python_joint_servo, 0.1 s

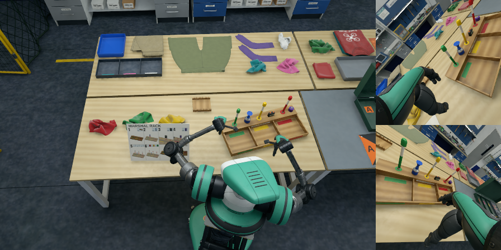R joints 50 37 -25 130 40 -114 45, 451 -168 256, 0 0 -100, 100 0 0, 96, tips 15 -12 123, 21 106 124, 4 106 125, -13 107 122, -28 104 102. L joints 62 50 -34 126 54 -104 49, 469 190 277, 0 0 -100, -100 0 0, 59, tips 15 -10 124, 24 -84 125, 6 -84 125, -10 -40 66, -22 -39 60. Torso joints 259. Base. Camera -447 140 1725, 51 16 -84, 29 -96 0
right.servo_j([0.867, 0.643, -0.430, 2.275, 0.698, -1.986, 0.779])
right.gripper.move(0.096)
right.move_thumb(0.015, -0.012, 0.123)
right.move_index(0.021, 0.106, 0.124)
right.move_middle(0.004, 0.106, 0.125)
right.move_ring(-0.013, 0.107, 0.122)
right.move_little(-0.028, 0.104, 0.102)
left.servo_j([1.078, 0.877, -0.589, 2.195, 0.937, -1.814, 0.862])
left.gripper.move(0.059)
left.move_thumb(0.015, -0.010, 0.124)
left.move_index(0.024, -0.084, 0.125)
left.move_middle(0.006, -0.084, 0.125)
left.move_ring(-0.010, -0.040, 0.066)
left.move_little(-0.022, -0.039, 0.060)
torso.move(0.259)
base.move(0.000, 0.000, 0.000)

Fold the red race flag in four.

left.gripper.move(0.060)
left.move_thumb(0.015, -0.009, 0.124)
left.move_index(0.023, -0.084, 0.125)
left.move_ring(-0.010, -0.040, 0.065)
base.move(-0.020, 0.041, 0.001)
